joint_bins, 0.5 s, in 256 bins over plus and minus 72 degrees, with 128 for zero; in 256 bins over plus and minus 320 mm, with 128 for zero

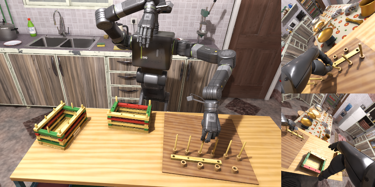R joints 128 8 -71 88 -90 109 -100, 367 49 502, 0 0 -100, 100 0 0, 96, tips 15 -12 123, 21 106 124, 4 106 125, -13 107 122, -28 104 102. L joints 100 53 -113 75 77 -45 39, 613 397 133, 0 0 -100, -99 -13 0, 0, tips 15 -38 125, 24 -50 125, 6 -55 125, -10 -40 66, -22 -39 59. Torso joints 350. Base. Camera 1331 257 806, -82 -21 -54, -26 97 2

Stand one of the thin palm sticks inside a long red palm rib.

132 136 124 134 134 125 129 255 128 128 128 128 128 128 128 128 128 128 128 128 128 128 128 132 129 129 129 130 124 126 0 128 128 128 128 128 128 128 129 128 128 128 128 128 128 127 128 128 128 128
